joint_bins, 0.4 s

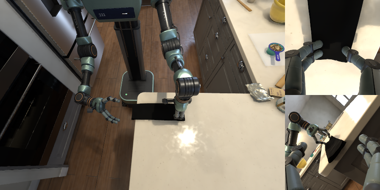R joints 27 -5 54 93 -69 40, 627 34 962, 32 94 7, 62 -15 -77, 109, tips 0 -64 146, 12 62 147, -12 62 147. L joints 43 14 69 11 -113 -6, 607 353 948, -1 0 -100, -100 0 1, 40, tips 0 29 146, 12 -28 147, -12 -29 147. Torso joints 744. Camera 859 242 1586, -47 -11 -88, -6 99 -9

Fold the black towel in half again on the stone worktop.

129 128 128 128 128 128 222 128 128 128 128 128 128 128 128 128 125 128 131 130 129 129 80 128 128 128 128 128 128 128 128 128 128
